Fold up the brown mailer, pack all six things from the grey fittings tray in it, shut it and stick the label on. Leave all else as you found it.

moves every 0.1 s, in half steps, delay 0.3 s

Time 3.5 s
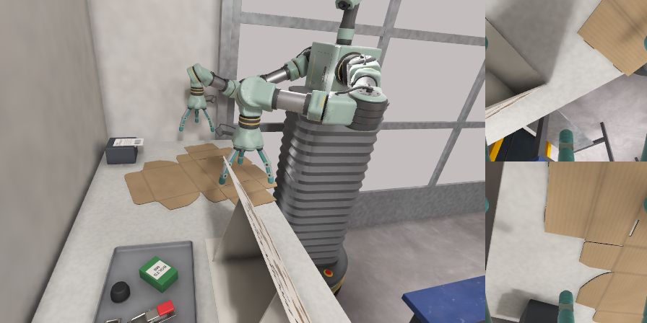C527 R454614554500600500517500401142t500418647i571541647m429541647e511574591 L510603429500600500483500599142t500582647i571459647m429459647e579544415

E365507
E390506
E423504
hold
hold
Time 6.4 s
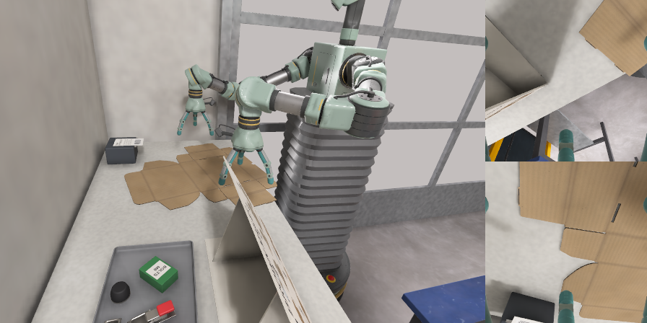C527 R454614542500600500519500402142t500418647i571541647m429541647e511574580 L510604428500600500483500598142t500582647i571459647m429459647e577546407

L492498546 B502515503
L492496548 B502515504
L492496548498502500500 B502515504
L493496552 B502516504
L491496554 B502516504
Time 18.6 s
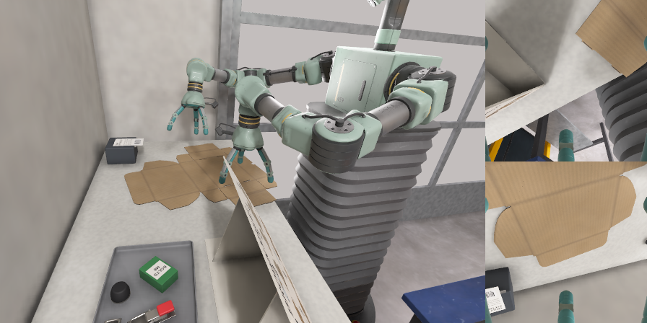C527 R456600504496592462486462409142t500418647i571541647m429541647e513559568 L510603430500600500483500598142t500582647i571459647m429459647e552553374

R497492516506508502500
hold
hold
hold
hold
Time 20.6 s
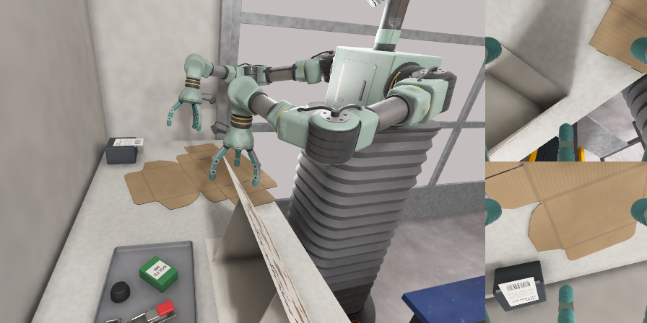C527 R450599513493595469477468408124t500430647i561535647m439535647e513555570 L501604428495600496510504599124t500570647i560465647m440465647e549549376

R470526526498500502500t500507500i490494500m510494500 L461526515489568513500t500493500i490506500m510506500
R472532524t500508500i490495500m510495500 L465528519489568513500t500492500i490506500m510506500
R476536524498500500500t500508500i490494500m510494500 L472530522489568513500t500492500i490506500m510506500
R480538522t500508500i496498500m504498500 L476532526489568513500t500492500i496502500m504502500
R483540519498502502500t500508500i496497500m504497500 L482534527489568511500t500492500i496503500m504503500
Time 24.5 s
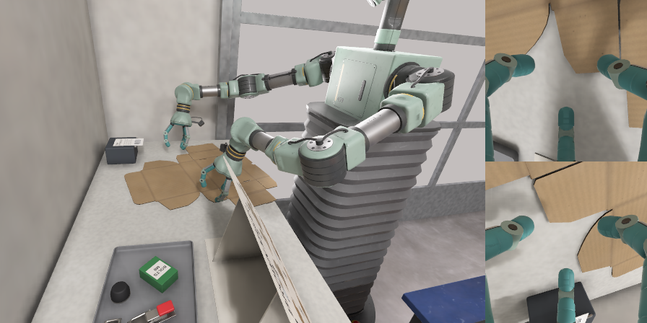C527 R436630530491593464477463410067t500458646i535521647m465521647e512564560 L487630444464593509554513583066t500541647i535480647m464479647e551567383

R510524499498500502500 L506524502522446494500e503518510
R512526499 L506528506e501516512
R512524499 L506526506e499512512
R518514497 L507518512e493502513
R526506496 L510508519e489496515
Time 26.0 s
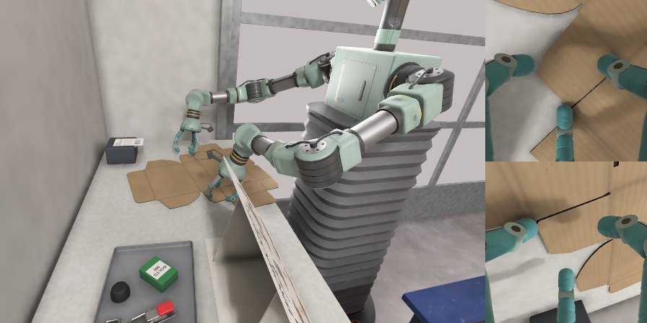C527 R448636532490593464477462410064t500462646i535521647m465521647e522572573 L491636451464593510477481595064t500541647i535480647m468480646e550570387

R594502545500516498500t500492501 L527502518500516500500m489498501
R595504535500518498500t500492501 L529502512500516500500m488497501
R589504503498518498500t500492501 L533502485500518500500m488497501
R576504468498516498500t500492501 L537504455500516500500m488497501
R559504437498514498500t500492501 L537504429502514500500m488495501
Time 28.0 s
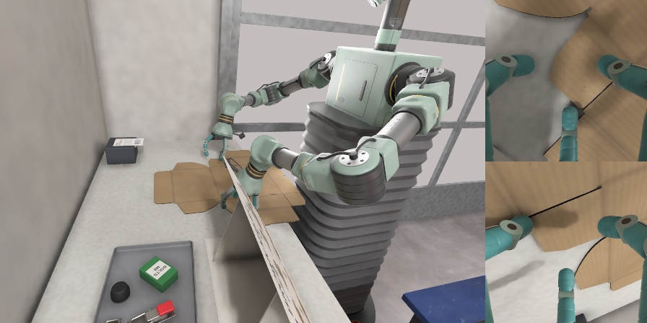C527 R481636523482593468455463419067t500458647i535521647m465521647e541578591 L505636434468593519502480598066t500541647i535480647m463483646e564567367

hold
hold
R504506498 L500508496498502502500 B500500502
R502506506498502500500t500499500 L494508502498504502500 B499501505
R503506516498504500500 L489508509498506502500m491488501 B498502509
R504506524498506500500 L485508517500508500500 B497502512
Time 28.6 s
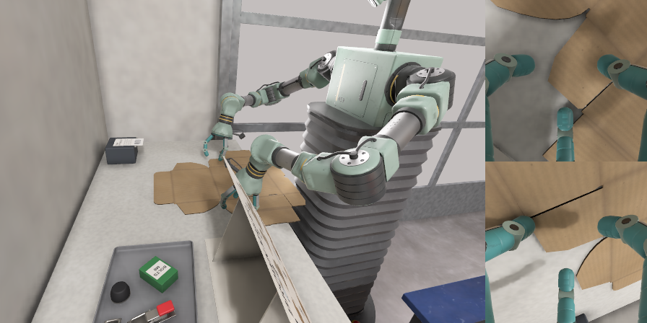C527 R481636523481593468454463419066t500459647i535521647m465521647e541578591 L505636434468593519501481598067t500541647i535480647m464478646e563566367

R506506532496506502500 L481508523500508500500 B496503515
R506504540496508502500 L478506531500510500500 B496503517
R506504546496510502500 L476506537500510502500 B496503520
R505506550498512500500 L471506541500512502500m490489502 B495504522
R505506554498512500500 L469506544500512502500m490490502 B495504522
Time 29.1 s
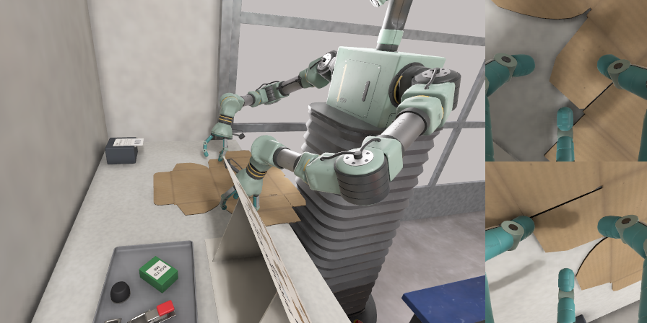C527 R480636522482593468455463419066t500459646i535521647m465521647e541577590 L505636433468593519501481598066t500541647i535480647m465478646e566566367

R506506556498512500500 L470506546500512500500 B495504522
R505504556498512500500 L469508547498512500500 B495504523
R504504558498512500500 L468508547498512500500m489490501 B495504522
R503504552498510500500 L470506542500512502500m488491501 B495504521
R503504550498510500500 L473506538500512502500 B495503519
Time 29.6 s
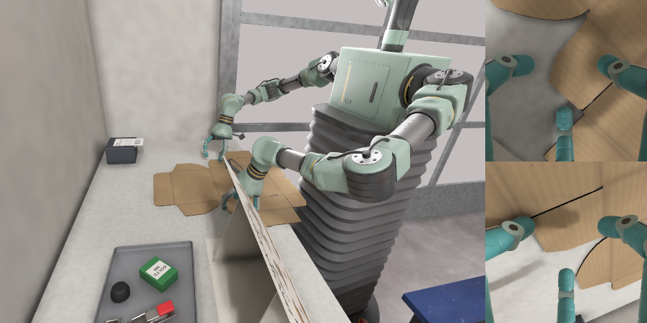C527 R481636521482593468455463419066t500459646i535521647m465521647e540573590 L506636433468593519501481598066t500541647i535480647m466478647e570567370

R502504542498508500500 L477506534500510502500 B496503516
R504504537498508502500 L481506530500508500500m488491501 B497502513
R503504528498506502500 L485506523500506500500m487491501 B498502510
R502504520t500497501 L490508515m488492501 B498501507
hold
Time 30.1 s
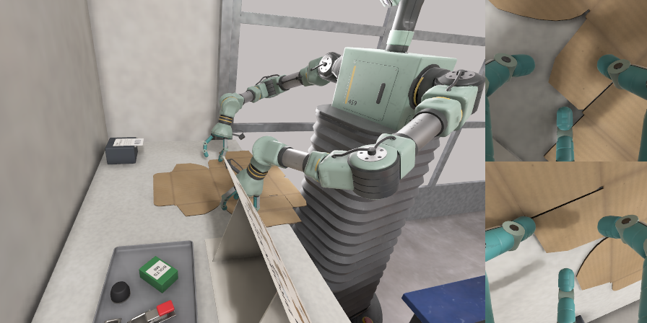C527 R481636521482593468455463419065t500460646i535521647m465521647e540568590 L505636433468593518501481598066t500541647i535480647m465478647e574566374

R501504506t500496501 L499508504500502502500m489494502
R501504504500502500500t500495501
Rt500494501 Lm490496502
Rt500493501 Lm491497502
Rt500492501
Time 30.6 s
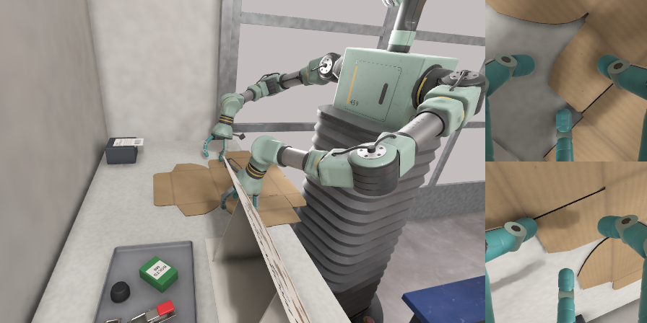C527 R481636522481593467455462419064t500462646i535521647m465521647e540566590 L505636433468593518502481598068t500541647i535480647m463476647e575566376

Lm492498502
Rt500491501 L504510501
Rt500491501 Lm493499502
Rt500491501 Lm493500502
Rt500490501
Lm493501502
Rt500490501 Lm494501501
R500496500 L502496500500500500500
R492468503t500490501 L500476500m494502501
R477434507500498502500t500496501i498499500m502499500 L498450500502498500500m495502501
R466424510500482516500t500503500i496497500m504497500 L507438509514474502500m500501500
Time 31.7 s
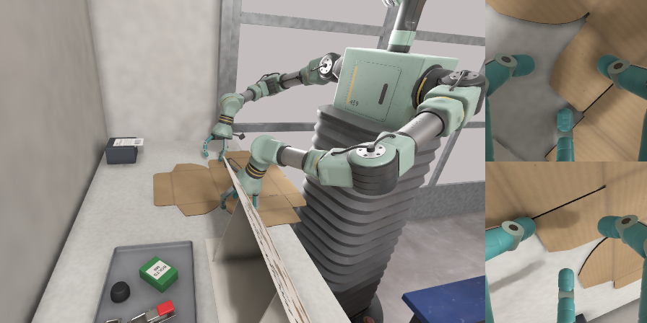C527 R481636522481593467454462420066t500460646i535521647m465521647e540566590 L505636433468593518502482598068t500541647i535480647m463477647e574566376

R464438512501460536500t500505500 L523442521532440500500m505500499
R466460510504442551500t500505500i496497500m504497500 L540456533547416496500m506500499
R466474512504434559500t500505500i496498500m504498500 L547464540555406493500
R464480511504432563500t500505500i495498500m505498500 L547470544560406490500
R464484513504432563500t500506500i496498500m504498500 L548474549562408486500
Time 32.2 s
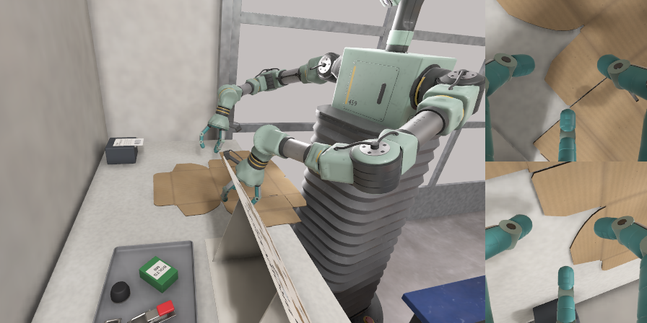C527 R474626524476591465469459415062t500457647i532518647m468518647e539560592 L506627435465592521484473595069t500541647i535480647m461479647e575563374

R464486511504430563500t500506500i496497500m504497500 L548478549565410482500
R466486510506430563500t500506500i496497500m504497500 L550482549565414478500
R469488508504436561500t500506500i496497500m504497500 L549486545564420476500
R471492506505442557500t500506500i496498500m505498500 L545490542560430475500
R473496503503446553500t500506500i495498500m505498500 L541494540558436475500
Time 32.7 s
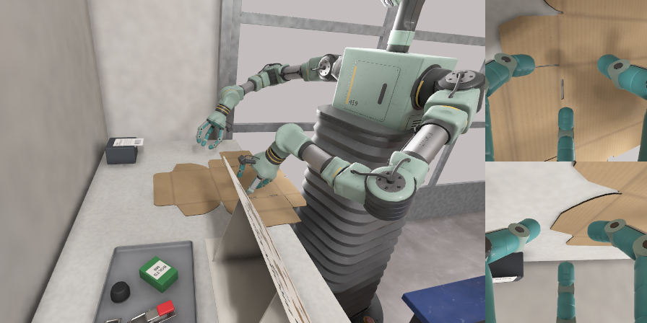C527 R466623526459578452530461413048t500465647i526515647m474515647e542554596 L515622445456584532431446548067t500541647i535480647m464479647e585578372

R474500499503446551500t500506500i495498500m505498500 L541496540558438473500e556584548
R474504497503444551500t500506500i496498500m504497500 L541500540560438472500e562584554
R477508493505440553500t500506500i496497500m504497500 L541504542563436468500e563580557
R479512489505438557500t500506500i496497500m504497500 L543506544565436462500e563570555
R482516482504436559500t500506500i496497500m505497500 L541512544568436458500e567566559
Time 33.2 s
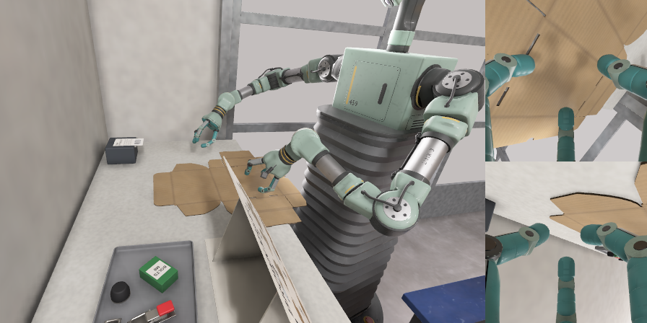C527 R460622526456563436573484434032t500474647i520512647m480512647e544559596 L524620454453576544412454485067t500541647i535480647m464479647e596595378

R487522478504432561500t500506500i495497500m505498500 L541518542573436453500
R493524475504430563500t500506500i495498500m505498500 L535528539575436447500
R499526476504430565500t500506500i495498500m505497500 L530536536578438444500
R505524478504430565500t500506500i495497500m505497500 L520544529565450450500
R508522483506430565500t500506500i495497500m505497500 L512546520540468469500
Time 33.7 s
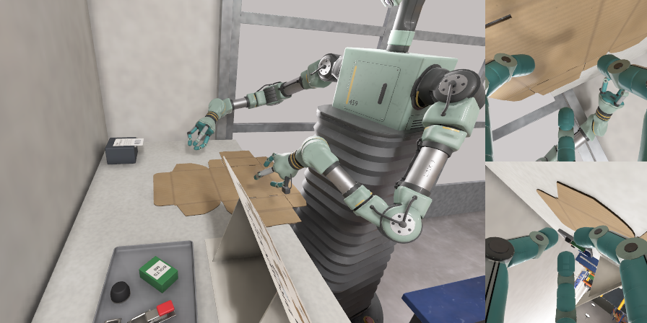C527 R456625523466550420594519472017t500484647i514508647m486508647e544577586 L531622463451567556424499435067t500541647i535480647m464479647e610610390

R508516487505442553500t500506500i495497500m505497500 L505544511518486486500
R507508493504462535500t500506500i495497500m505497500 L501536504
Rt500502499i498499499m502499499 L502530500
Rt500506497i494496496m507496496 L502524500
Rt500506497i493496496 L504518501500500500500
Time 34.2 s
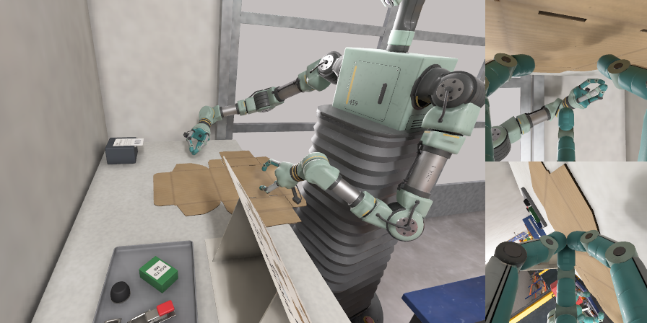C527 R456630519487542410581557515001t500492647i508505647m493504647e532582572 L534631468451559564449540424067t500541647i535480647m464479647e624620405

hold
hold
Lt500501500
hold
Lt500502500
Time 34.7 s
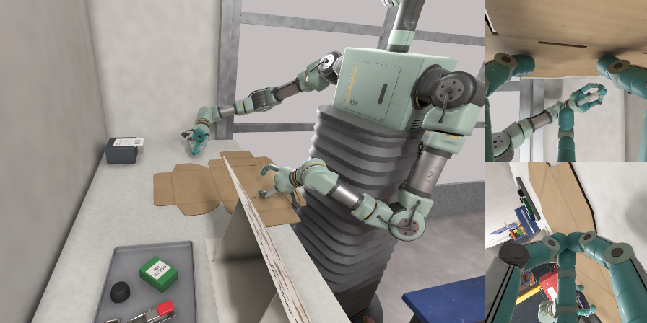C527 R457631519489542410577560519000t500494647i507504647m494504647e529581569 L534635468451559564449540424066t500540647i535480647m464479647e627621407

L504502501
hold
L503502504499504506500t500503501
R504498501 L503500510494510515500
R504502501 L504500515491516525500i501500500
R504504501 L506500515488520531500
R504504502t500505497i494497497 L506500513485522534500t500500499i503500501
R504504502 L509502511483522534500t500499500i505500501
R504504502m506497497 L507502509484522532500t500499500
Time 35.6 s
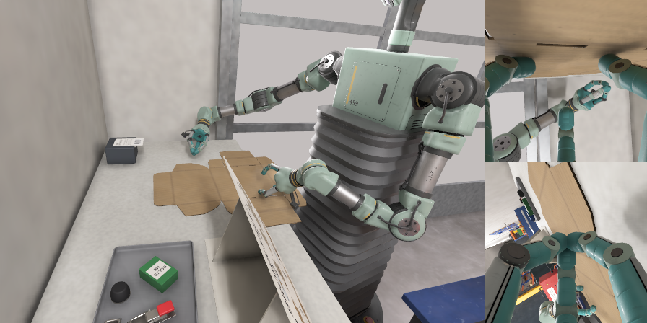C527 R457631519489542410577560519000t500494647i507504647m494504647e529581569 L534635469450557565443535425067t500542647i533479646m464479647e627621407

R504504501t500504498 L507502507486518530500t500499500i507501501
R508504483498496502500 L505500505489514523500
R518502452494490501500 Li507501502
R526498423494486503500 L502500500495504507500i508502501
R530494409495484505500 L502500500
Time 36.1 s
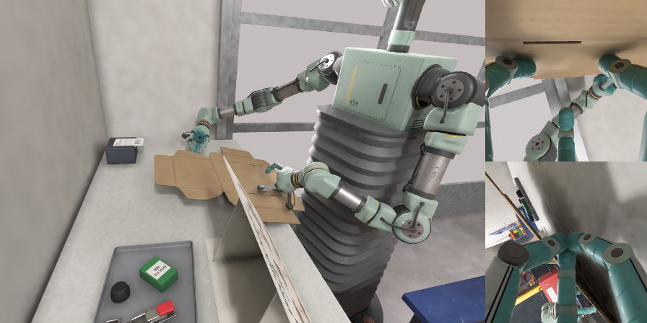C527 R457633520489542410577560519000t500494647i507505647m494505647e529582568 L535635472447552567427514433066t500542647i533479646m464479647e629620403

R529494417497478522500i495497497 L500502498502498496500
R526494439496468548500 L499500494508490483500i508502501
R523492463495460570500 L497502492516482472500i508502501
R517486478494456578500 L495504489517476464500i508502501
R518478486492454578500 L496506487517474462500
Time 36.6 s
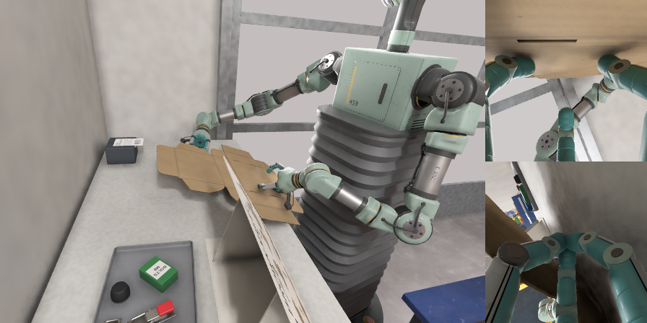C527 R461633507496539408573564524000t500493647i507504647m494505647e529585564 L535635472447551568425508435066t500541647i534479646m464479647e629620403

R519472490492454574500t500514492i483490488m517490488 L498508488515476462500t500504501i504501500
R525468495493450572500t500524484i471483475m529483475 L500510488513478463500t500506501
R533462498491448567500t500531477i464479464m536479463 L501512490510482469500t500509502i499500500
R542458503492444565500t500530477 L501512492507486477500t500512503i495499500
R554458505491440567500i465479465m536478464 Lt500516503i494499499
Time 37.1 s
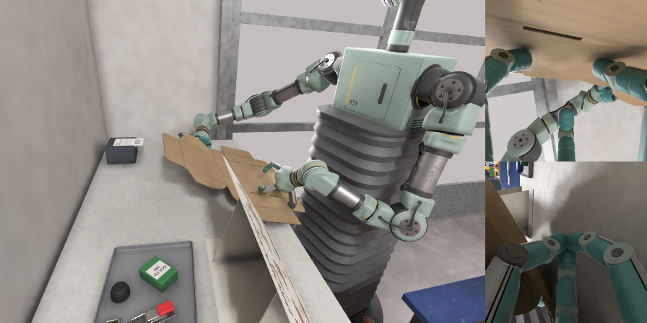C527 R464631502505535407524590536000t500494647i506504647m494504647e527585562 L534634471448555566438530427066t500535645i541480647m464479647e628621407

R565460510495438568500m535478464 Lt500519504
R577464512497440566500 Lt500522504
R585474515504442561500e523476557 Lt500525504
R587484515509442558500m535479464 L503514492t500526503
R585494513513448552500t500524482i470483473m530482472 Lt500526503
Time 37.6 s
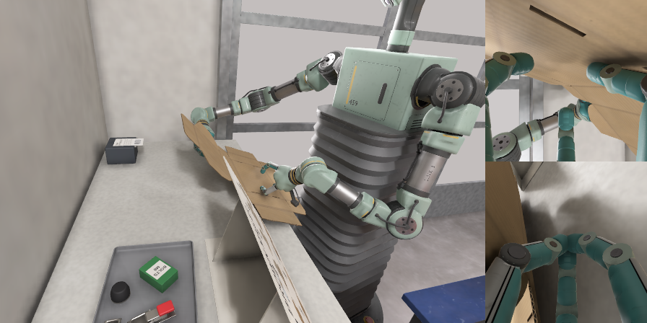C527 R473624503525538411467590529000t500496646i505504646m495504646e525580565 L534634470450558564449541424060t500530644i537480647m464479647e626621408

R579504510519458543500t500518487i477487481m523486480 Lt500525502
R578512506531480524500t500511492i484491488m516491488 Lt500523501
R577520500548508504500t500504496i492496495m508496495
R573524495554536487500t500501498i497499498m503499498
R561524496551556476500i497499498 Lt500517501
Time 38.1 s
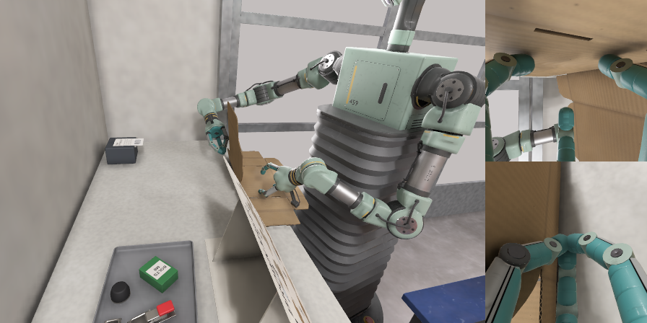C527 R490622506538556426427567513000t500496646i505504646m495504646e531574576 L534635470450558564450541424068t500543647i536480646m464479647e626621408

R547520498540560475500t500502499m503498498 Lt500516501
R534518500529554478500i497498498 Lt500515501
R518510500t500513493i483490488m516489488 Lt500514501
R502498496502506496500t500524484i470483474m528482474 Lt500513501
R483486494489478509500t500529478i465480465m534479465 Lt500512501
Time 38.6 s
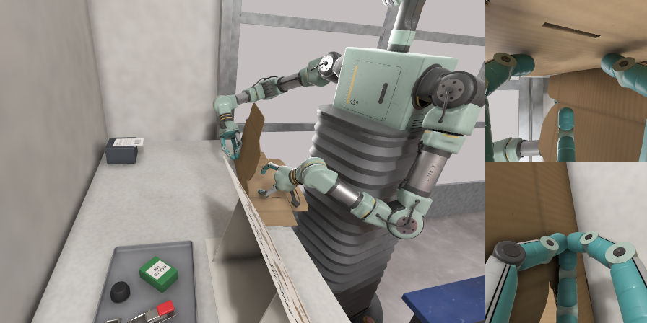C527 R503627506530575441438562548000t500493645i507505646m494506646e537570586 L534635470450558564450541424069t500544647i536480646m464479647e626621408

R471478492475454519500t500528479i465480466m533479466 Lt500511501
R456474496461444523500m533478466 Lt500511501
R443474505447440523500 Lt500510501
R436476510443458517500m533479466 Lt500510501
R438480508453486504500t500522484i470483474m528482474 Lt500509501
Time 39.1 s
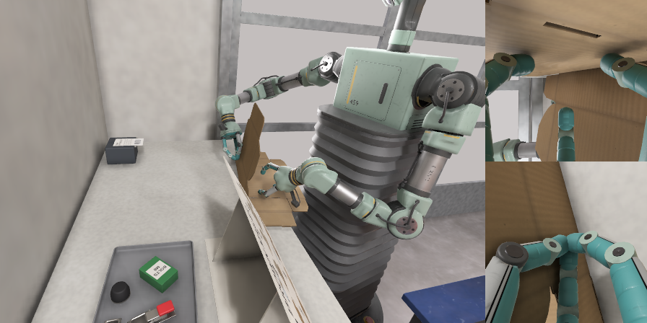C527 R502627506529576442440562551000t500496645i506504645m496505645e537569586 L534635470450559564450541424069t500544647i536480646m464479647e626621408

R443486507471512492500t500516489i477487482m522486482
R444494509484528484500t500510494i484491490m515491490 Lt500509502
R443504523497538477500t500504498i493496496m506495496 Lt500508502
R438518542508544473500t500500499i498499499m501498499
R447538568527554463500t500500499
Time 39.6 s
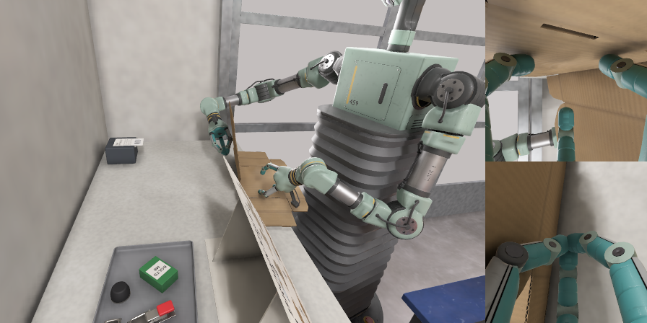C527 R491623507538558428426566514000t500496645i506504645m496505645e531573578 L534635469450559564450541424068t500542646i536480646m464479647e626621408

R469562587549562452500e508498513 Lt500508501
R487564583552556454500
R499546556538538469500 Lt500508501
hold
R503504508
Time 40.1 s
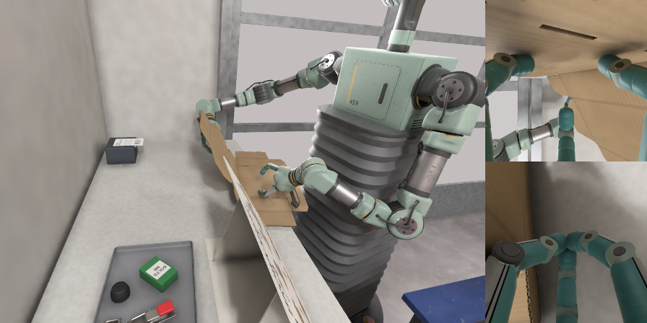C527 R479628516526558423451577541000t500493645i507504646m494505646e530574576 L534635469450559564450540423067t500541647i536480646m464479647e626621408

Rt500503499 Lt500507501
hold
hold
hold
R500498498i496498498m503498498
